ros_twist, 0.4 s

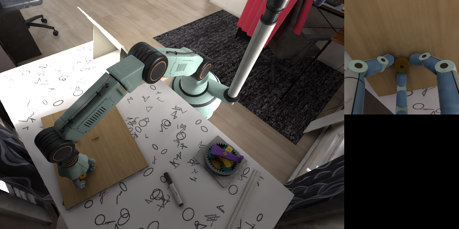R 636 -100 24, 0 0 -100, -31 95 0, 32, tips 0 -23 147, 21 12 146, -21 12 147. Base. Camera 686 252 753, -54 -26 -80, -54 84 9

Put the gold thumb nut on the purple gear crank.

twist: {linear: {x: 0.000, y: 0.000, z: -0.002}, angular: {x: 0.00, y: 0.00, z: 0.00}}
gripper: {position: 0.007}
thumb: {thumb_x: 0.000, thumb_y: 0.010, thumb_z: 0.000}
index: {index_x: -0.009, index_y: -0.004, index_z: 0.000}
middle: {middle_x: 0.015, middle_y: -0.008, middle_z: 0.000}
cmd_vel: {linear: {x: 0.000, y: 0.000}, angular: {z: 0.000}}
